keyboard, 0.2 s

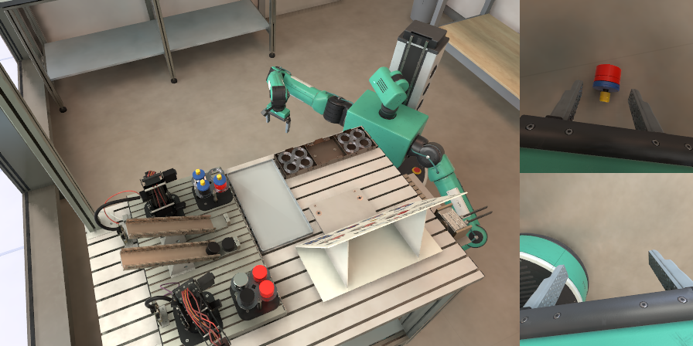R 70 1403 1421, 0 100 1, -79 -1 62, 110. L 731 1876 791, 62 78 0, 0 0 -100, 62. Base. Camera 1926, -1 78 62, 100 1 0

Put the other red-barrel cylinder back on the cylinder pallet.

L> d7 f9 x3
